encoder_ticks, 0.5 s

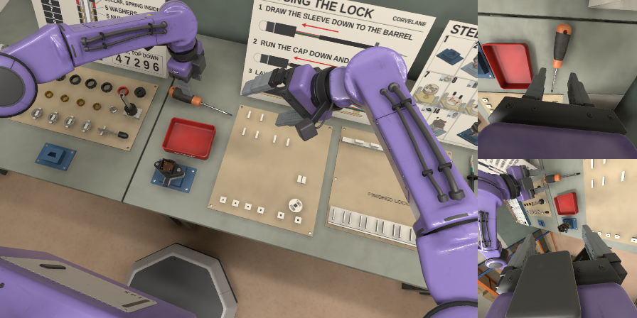R joints 141 44 36 93 10 -73 32, 530 -159 278, 0 71 -71, 0 -71 -71, 94. L joints 112 -2 35 51 -11 -81 -40, 631 72 101, 0 0 -100, 100 -6 0, 44. Torso joints 708. Base. Camera 218 -217 787, 34 13 -93, 34 -94 0
3658,2552,2455,3103,2159,1218,2407,94,3324,2025,2443,2634,1928,1125,1591,44,708,0,0,2048

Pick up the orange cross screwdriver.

3658,2552,2455,3103,2158,1218,2407,94,3223,2002,2411,2589,1891,1209,1559,44,708,0,0,2048
